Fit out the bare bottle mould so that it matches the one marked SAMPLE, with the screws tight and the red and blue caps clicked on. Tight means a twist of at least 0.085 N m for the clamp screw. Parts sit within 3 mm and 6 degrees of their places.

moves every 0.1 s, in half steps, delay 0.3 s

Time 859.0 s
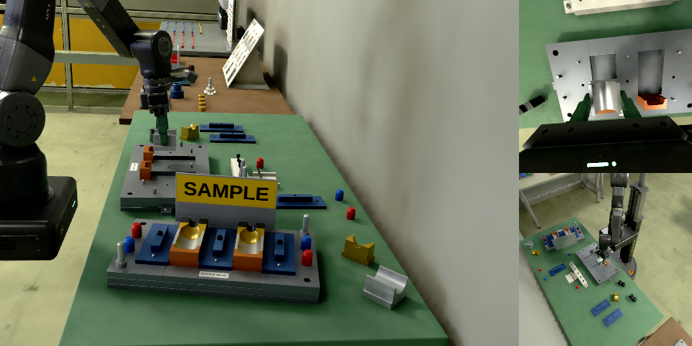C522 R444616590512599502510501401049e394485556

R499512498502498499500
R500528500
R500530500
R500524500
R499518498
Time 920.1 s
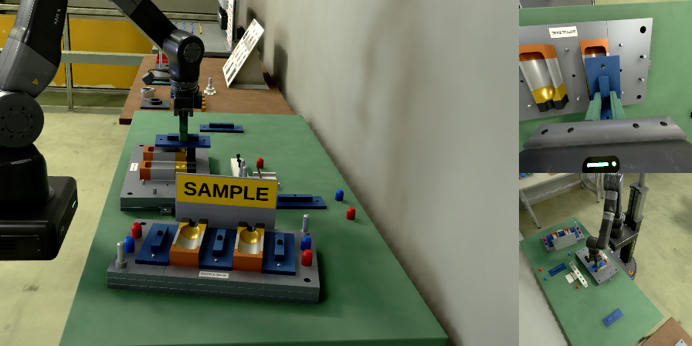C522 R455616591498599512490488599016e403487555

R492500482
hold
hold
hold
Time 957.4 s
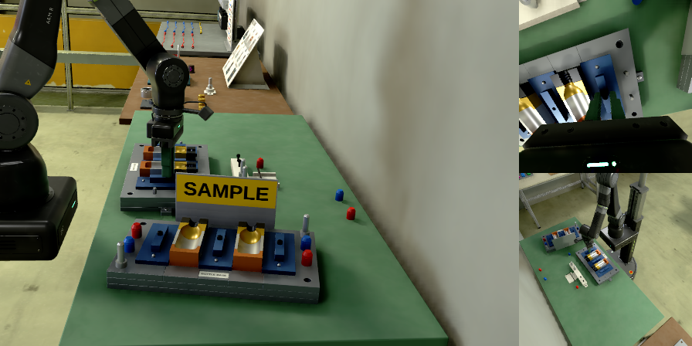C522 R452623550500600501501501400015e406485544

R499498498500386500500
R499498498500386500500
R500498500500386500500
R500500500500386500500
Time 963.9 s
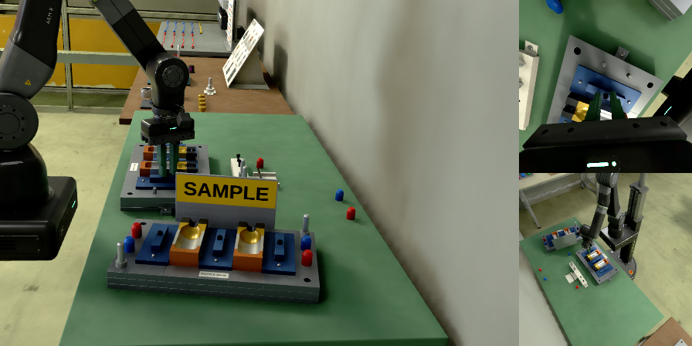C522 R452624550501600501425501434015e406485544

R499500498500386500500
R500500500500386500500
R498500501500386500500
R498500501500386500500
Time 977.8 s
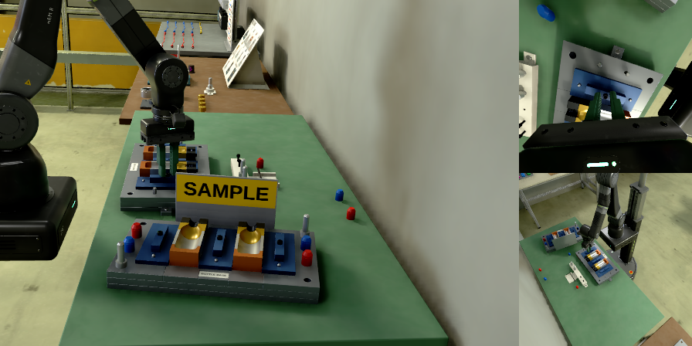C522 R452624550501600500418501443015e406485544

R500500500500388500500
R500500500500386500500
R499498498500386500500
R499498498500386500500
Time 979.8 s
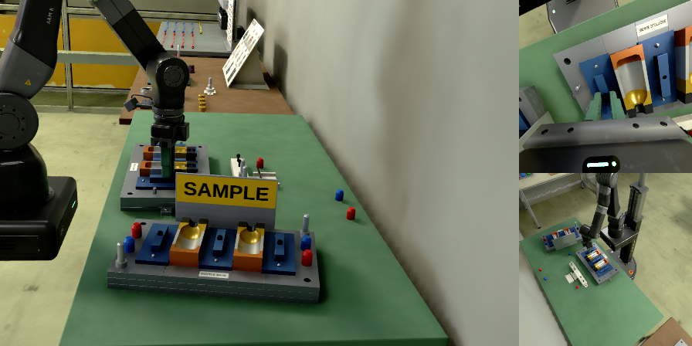C522 R453623550499600499513501599015e406485544

hold
hold
hold
hold
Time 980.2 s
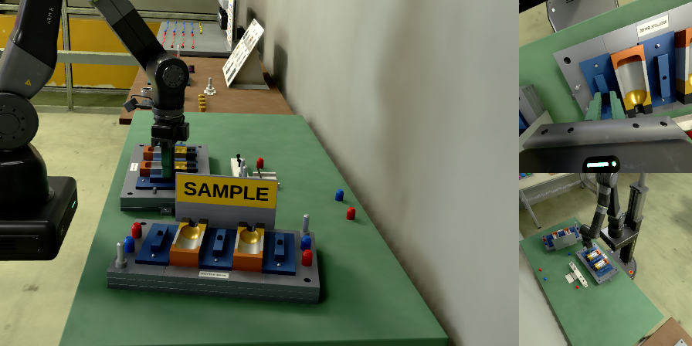C522 R453624550500600499512501599015e406485544

R497498499500508500500
R497500499500546500500
R497500499500588500500
R497500499500608500500
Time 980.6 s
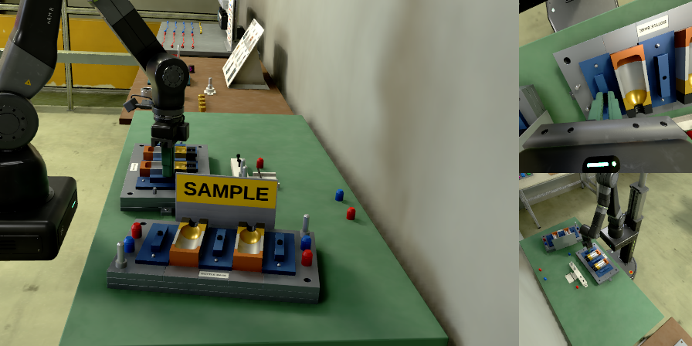C522 R453624550500600500512501599008e406485544

R498500501500612500500
R498500501500614500500
R498500501501614502500
R498500501501614502500
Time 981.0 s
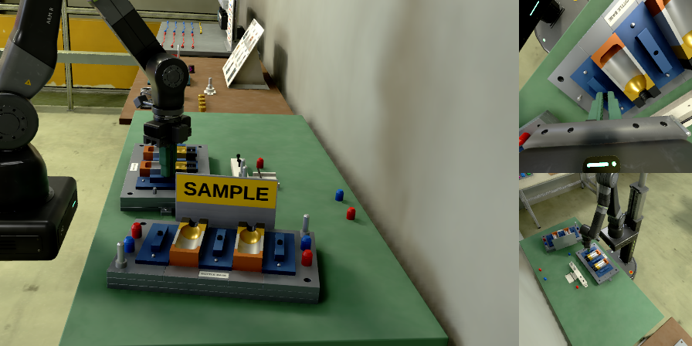C522 R453624550500600500569501572008e406485544

R498500501500614500500
R499500503500612500500
R501500502500612500500
R501500502502614499500
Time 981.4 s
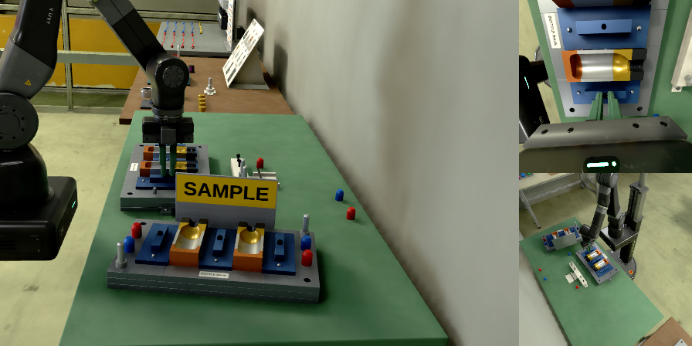C522 R453624549499600500600501506008e406485544

R501500502502614499500
R501500502502612499500
R501500502500612500500
R501500502500614500500
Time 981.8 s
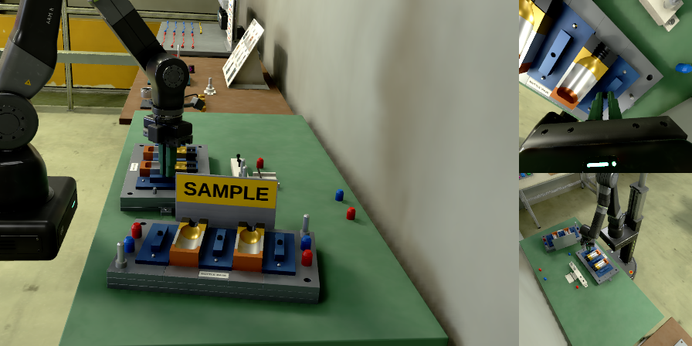C522 R452624549499600501571501430008e406485544

R501500502502614499500
R500502500502614499500
R500502500500614500500
R500500500500614500500
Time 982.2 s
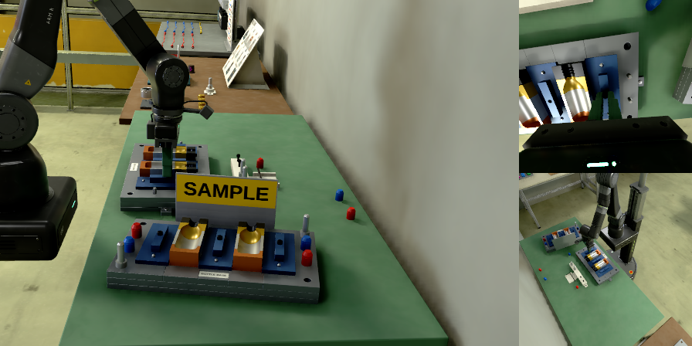C522 R452624550500600501496501400008e406485544

R498502501500614500500
R500502500502614499500
R500502500500614500500
R499502498500614500500
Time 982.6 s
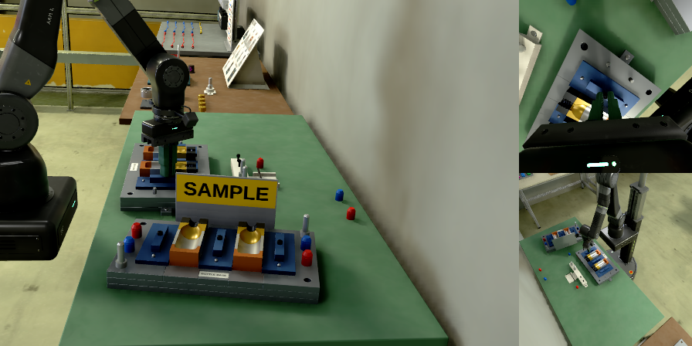C522 R452624550501600500423501437008e406485544

R499502498500612500500
R499502498500614500500
R500502500500608500500
R500502500500568500500
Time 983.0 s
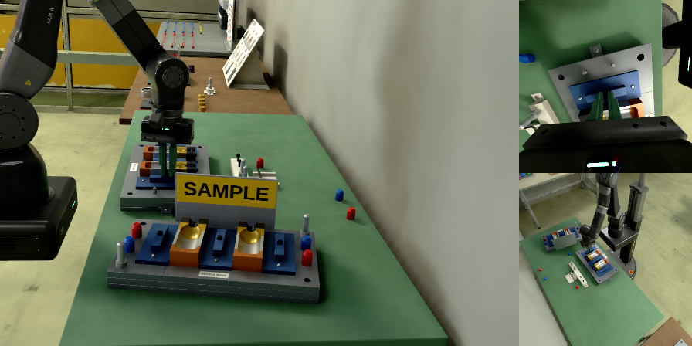C522 R452624551501600500401501515008e407485544

R499502498
R499502498500504500500
hold
hold
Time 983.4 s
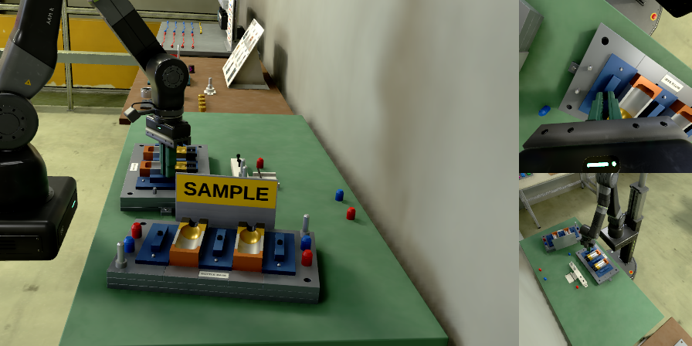C522 R453624551500600499434501576008e407485544

R499502498500498500515
hold
hold
hold
hold
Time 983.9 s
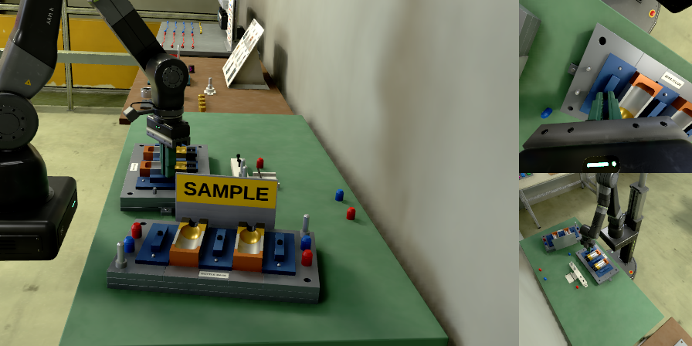C522 R453624551501600499436501577008e407485544

hold
R500496500
R503482505500494500500
R509468516500482500505
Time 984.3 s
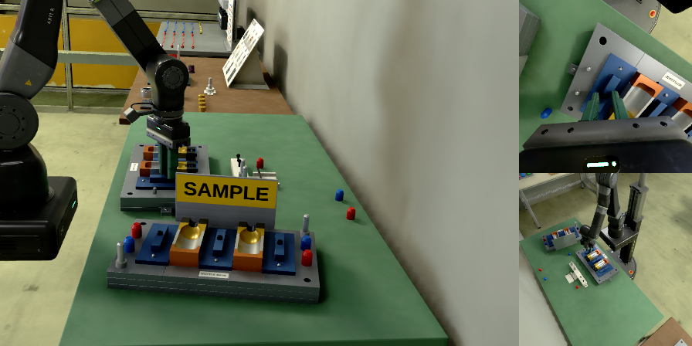C522 R453624550500600499436501577023e407486544

R523468537500460500500
R540476560500438500500
R555488574500420500500
R561498581500410500500
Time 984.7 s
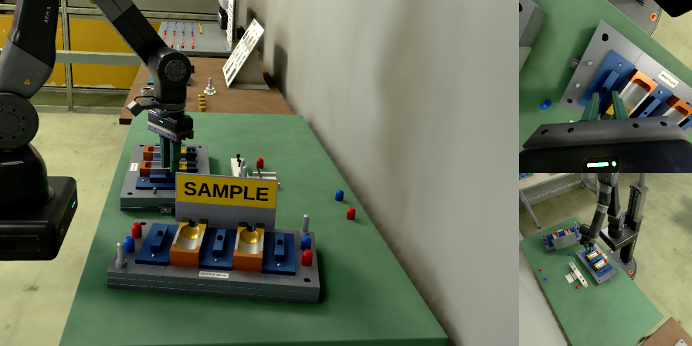C522 R455620553501600499429501570023e404485543

R564506586500406500500
R563512588500406500500
R564516590500406500500
R566516589502406499500
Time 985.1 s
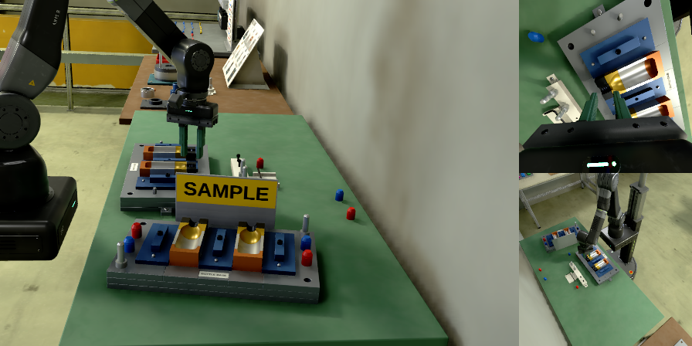C522 R466618569501600499401501517028e409487550

R561516585502408499500
R556516579502414499500
R550518568500424500500
R540520555500438500500
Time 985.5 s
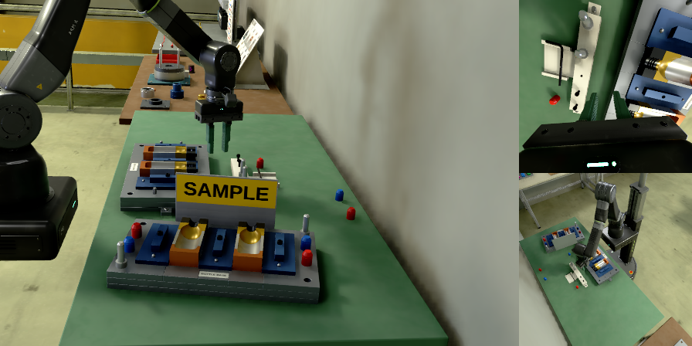C522 R480621589501600500414501449028e419495562

R527516540502454499500
R515508523502470499500
R508502510502486499500
R501500502
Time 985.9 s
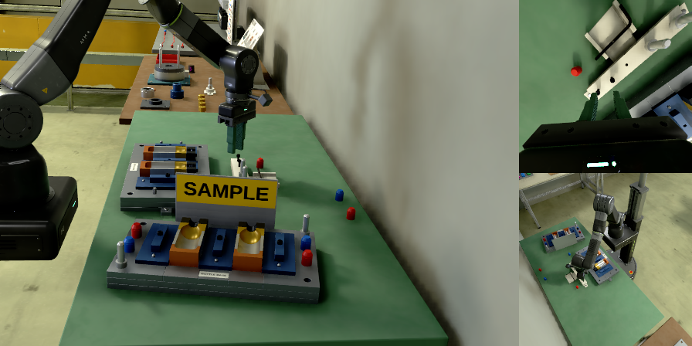C522 R490626603501600500454500411028e428506573

hold
R499498498500500500500
R499498498
R498500497
R498506497
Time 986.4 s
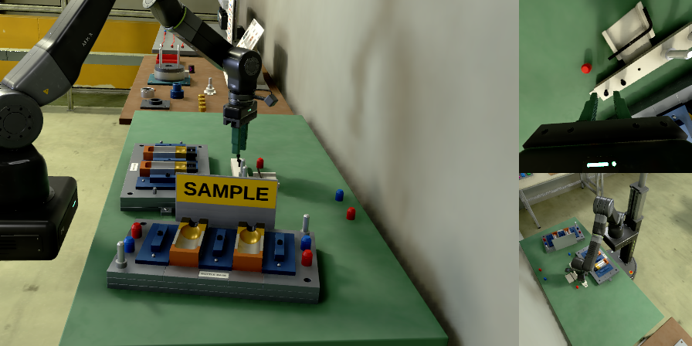C522 R491627605501600501459501409028e429507574

R498512497
R496514497
R496512497
hold
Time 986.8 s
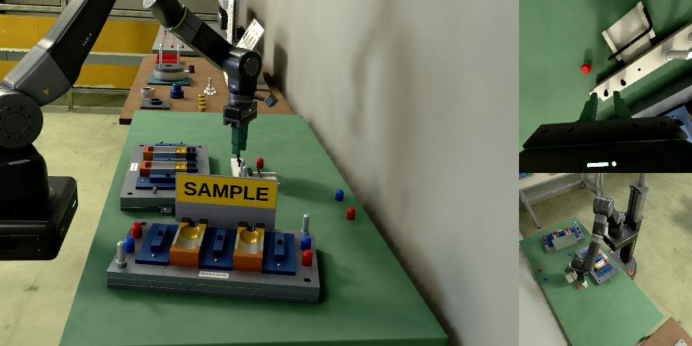C522 R491627605501600500460501409028e430507574

hold
R498498497500500500471
hold
hold
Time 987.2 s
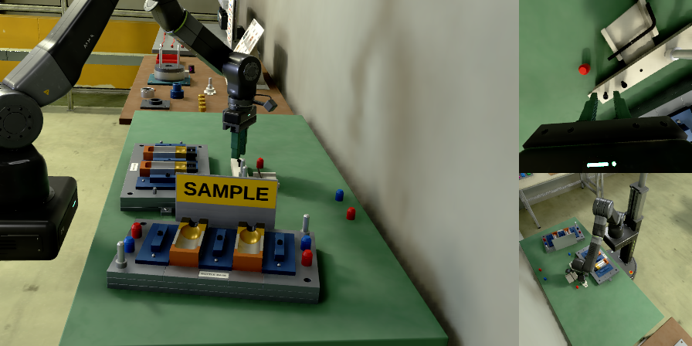C522 R491630605501600500460501409028e430509575

hold
hold
hold
R499496498
